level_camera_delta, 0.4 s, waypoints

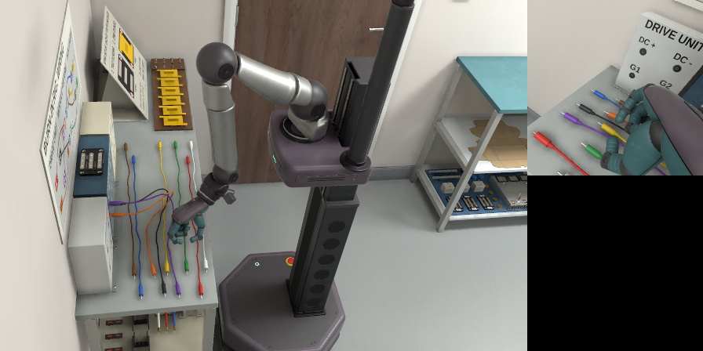R -92 1204 975, 0 92 -39, -91 -16 -38, 10, tips 17 29 107, 17 65 108, 7 43 74, -10 40 66, -21 39 60. Base. Camera 1295, 7 68 73, 99 -11 0

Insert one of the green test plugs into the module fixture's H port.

R517570491488523477501t500499500i500500500m500500500r500500499l500500500
